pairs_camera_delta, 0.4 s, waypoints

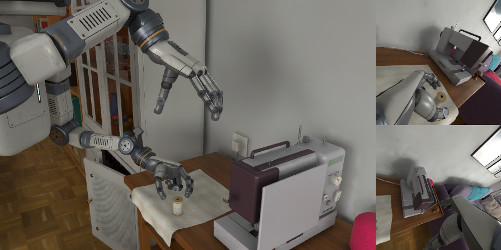R -2 -29 606, 0 95 32, 98 7 -20, 96, tips 15 -12 123, 21 106 124, 4 106 125, -13 107 122, -28 104 102. L -35 193 860, 23 74 -63, -96 7 -26, 53, tips 15 -12 124, 24 -79 125, 7 -80 125, -10 -40 66, -21 -39 59. Camera 512, 0 -95 -32

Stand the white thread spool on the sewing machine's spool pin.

R: position x=+0 y=+0 z=+0 | L: position x=+2 y=+20 z=-1 rotation rx=+0.1 ry=+0.0 rz=-0.1 grip=-13 thumb thumb_x=+0 thumb_y=-6 thumb_z=+0 index index_x=+0 index_y=+7 index_z=+0 middle middle_x=+0 middle_y=+8 middle_z=+0 ring ring_x=+0 ring_y=+0 ring_z=+0 little little_x=+0 little_y=+0 little_z=+0
